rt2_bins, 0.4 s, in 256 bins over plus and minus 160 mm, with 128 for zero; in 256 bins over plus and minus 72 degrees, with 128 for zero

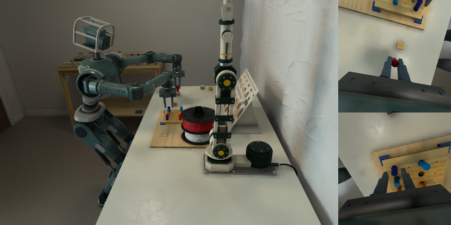R 486 -64 70, 0 -1 -100, 100 1 0, 36. L 532 149 123, 1 -34 -94, -100 0 -1, 16. Base. Camera 692 -1630 786, -12 89 -44, 99 10 -6

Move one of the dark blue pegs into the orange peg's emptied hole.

0 128 130 113 128 128 128 172 128 128 128 128 128 128 254 128 128 128
